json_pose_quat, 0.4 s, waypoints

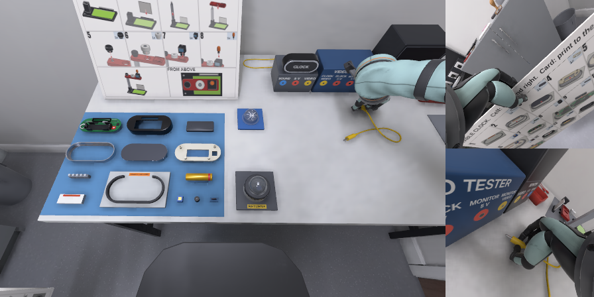R 572 -425 797, 15 2 -99, 14 -99 0, 1, tips 14 28 90, 15 47 91, 6 37 58. L -127 631 732, -1 -1 -100, -1 -100 1, 0, tips 13 -38 103, 17 -47 104, 3 -47 104. Base. Head 0 49. Camera 178 1 1268, 48 0 -88, 0 -100 0
{"right": {"position": [0.572, -0.425, 0.797], "rotation": [0.006, -0.995, -0.069, -0.077], "gripper": 0.001, "thumb": [0.014, 0.028, 0.090], "index": [0.015, 0.047, 0.091], "middle": [0.006, 0.037, 0.058]}, "left": {"position": [-0.127, 0.631, 0.732], "rotation": [0.006, 1.000, -0.003, -0.003], "gripper": 0.000, "thumb": [0.013, -0.038, 0.103], "index": [0.017, -0.047, 0.104], "middle": [0.003, -0.047, 0.104]}, "base": [0.000, 0.000, 0.000], "head": [0.001, 0.852]}

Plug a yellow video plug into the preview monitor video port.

{"right": {"position": [0.573, -0.425, 0.796], "gripper": 0.000, "thumb": [0.015, 0.033, 0.088], "index": [0.016, 0.041, 0.089], "middle": [0.006, 0.037, 0.055]}, "left": {"position": [-0.127, 0.631, 0.733], "thumb": [0.015, -0.060, 0.091], "index": [0.016, -0.028, 0.093], "middle": [0.004, -0.039, 0.100]}}
